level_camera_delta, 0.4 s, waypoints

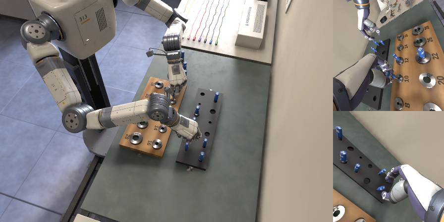R 77 883 500, 0 100 0, 99 0 -13, 37, tips 14 21 124, 24 73 125, 6 73 125, -10 40 66, -21 39 60. L 29 906 751, 1 100 -3, -20 3 98, 6, tips 14 -36 124, 24 -55 126, 6 -58 125, -10 -43 56, -22 -42 51. Camera 1009, 0 82 58, 100 0 0

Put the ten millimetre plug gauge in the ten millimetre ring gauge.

R507518490499501499501t500500500m500500500r500500500l500500500 L500500500500500500494t502488496i498507497m500506497r500500500l501501501
